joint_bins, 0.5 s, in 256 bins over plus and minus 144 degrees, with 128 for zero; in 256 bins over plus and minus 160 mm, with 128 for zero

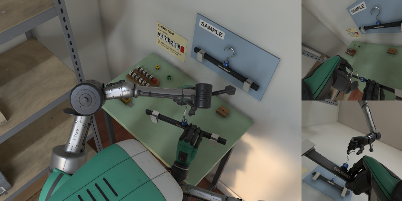R joints 80 34 -108 120 -68 -98 99, 503 -19 170, 100 4 3, -3 6 100, 18, tips 13 20 124, 22 53 126, 4 54 125, -13 53 122, -26 50 109. L joints 148 8 -111 83 104 -99 107, 508 11 280, -1 1 -100, -71 -70 1, 22, tips 15 -21 124, 15 -73 125, 6 -43 74, -10 -40 66, -22 -40 59. Torso joints 196. Base. Camera -115 -176 1144, 54 29 -79, 48 -88 0

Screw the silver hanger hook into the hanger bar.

128 128 128 128 128 128 128 9 128 128 128 129 132 130 128 128 128 128 128 128 126 129 128 126 133 132 134 123 132 120 25 128 127 128 128 132 128 128 128 128 128 128 128 128 128 128 128 128 128 128
